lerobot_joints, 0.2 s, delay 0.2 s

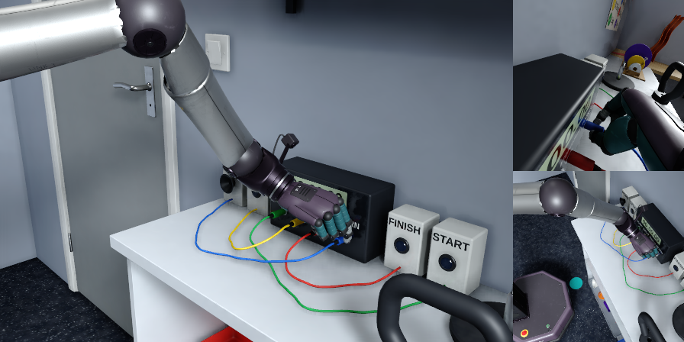R joints 28 80 36 74 53 -63 -23, 709 -198 50, 45 -18 -87, 16 -95 28, 1, tips 14 36 124, 16 57 125, 7 45 63, -10 43 56, -22 42 50. Torso joints 769. Camera 72 -801 469, 56 76 -32, 81 -59 0
{"j1.pos": 28.3, "j2.pos": 80.2, "j3.pos": 36.1, "j4.pos": 73.6, "j5.pos": 53.3, "j6.pos": -63.2, "j7.pos": -22.8, "grip.pos": 1, "thumb_x.pos": 14.3, "thumb_y.pos": 35.8, "thumb_z.pos": 123.8, "index_x.pos": 15.8, "index_y.pos": 57.5, "index_z.pos": 125.3, "middle_x.pos": 6.8, "middle_y.pos": 45.1, "middle_z.pos": 62.9, "ring_x.pos": -10.4, "ring_y.pos": 42.7, "ring_z.pos": 55.7, "little_x.pos": -22.0, "little_y.pos": 42.0, "little_z.pos": 50.5, "t1.pos": 769.1}

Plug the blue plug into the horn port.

{"j1.pos": 28.5, "j2.pos": 79.9, "j3.pos": 36.0, "j4.pos": 74.5, "j5.pos": 52.7, "j6.pos": -63.0, "j7.pos": -22.0, "grip.pos": 0, "thumb_x.pos": 22.0, "thumb_y.pos": 70.8, "thumb_z.pos": 105.8, "index_x.pos": 23.4, "index_y.pos": 23.0, "index_z.pos": 105.8, "middle_x.pos": 6.8, "middle_y.pos": 45.1, "middle_z.pos": 62.7, "ring_x.pos": -10.2, "ring_y.pos": 42.6, "ring_z.pos": 55.9, "little_x.pos": -21.3, "little_y.pos": 41.2, "little_z.pos": 51.2, "t1.pos": 769.1}
